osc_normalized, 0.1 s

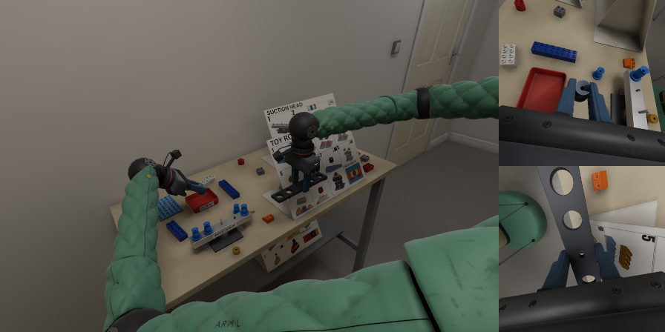R 645 -51 147, 0 0 -100, 100 -8 0, 39. L 892 193 129, -9 -78 -62, -99 10 1, 19. Base. Camera 183 506 660, 68 -52 -52, -63 -77 -6

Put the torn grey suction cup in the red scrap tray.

[0.000, 0.000, 0.000, 0.000, 0.000, 0.000, 1.00, 0.104, 0.016, 0.001, 0.019, -0.007, -0.005, 1.00, 0.000, 0.000, 0.000]
